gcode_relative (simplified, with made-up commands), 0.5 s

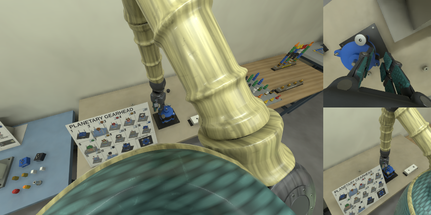R 576 -186 128, -1 0 -100, 71 70 -1, 28. Base. Head -21 53. Camera 118 -27 792, 55 -22 -80, -37 -93 0

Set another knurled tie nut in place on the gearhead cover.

G91 G1 X31.0 Y-22.9 Z-0.4 A0.0 B-0.4 C0.0 S28.0
